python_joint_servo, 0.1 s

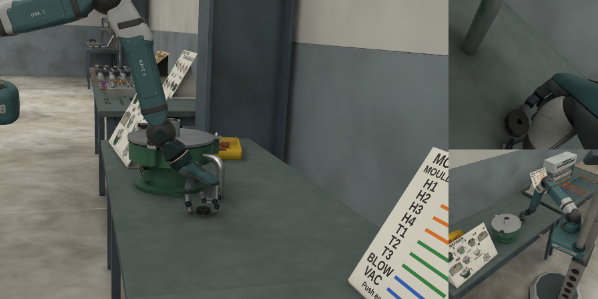R joints 24 62 103 -22 0, 578 -213 15, 0 0 -100, 91 -40 0, 30, tips 15 16 124, 15 79 126, 7 43 74. Torso joints 705. Base. Camera 7 -1385 482, 46 86 -23, 89 -46 4
arm.servo_j([0.417, 1.080, 1.794, -0.377, -0.001])
arm.gripper.move(0.030)
arm.move_thumb(0.015, 0.016, 0.124)
arm.move_index(0.015, 0.079, 0.126)
arm.move_middle(0.007, 0.043, 0.074)
torso.move(0.705)
base.move(0.000, 0.000, 0.000)

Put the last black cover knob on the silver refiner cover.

arm.gripper.move(0.024)
arm.move_thumb(0.015, 0.020, 0.124)
arm.move_index(0.015, 0.073, 0.126)
